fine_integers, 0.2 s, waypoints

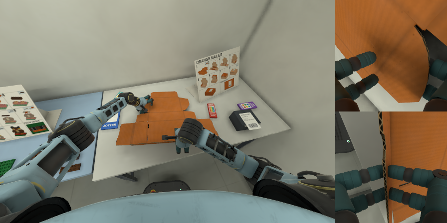R 338 -83 106, 24 4 -97, 97 -1 24, 0, tips 19 -12 107, 19 2 106, -19 2 106, -19 -11 107. L 648 94 16, 37 -44 -82, -46 68 -57, 36, tips 19 26 111, 19 -26 111, -19 -26 110, -19 26 111. Base. Head -4 54. Camera 128 -6 652, 59 -4 -81, -7 -100 0
33847,-8283,10596,21107,21006,2996,0,1856,-1197,10655,1857,164,10604,-1857,221,10608,-1857,-1096,10656,64805,9433,1560,-8475,26585,-8174,3612,1856,2628,11057,1857,-2604,11076,-1857,-2586,11045,-1857,2638,11067,0,0,0,-705,9366

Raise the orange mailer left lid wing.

33230,-8290,7291,20572,20542,3513,0,1856,-725,10214,1857,-603,9954,-1857,-651,9923,-1857,-6,9783,64908,9251,1610,-8466,26545,-8158,3605,1856,2668,11063,1857,-2599,11037,-1857,-2613,11056,-1857,2683,11020,-4,2,-1,-711,9365
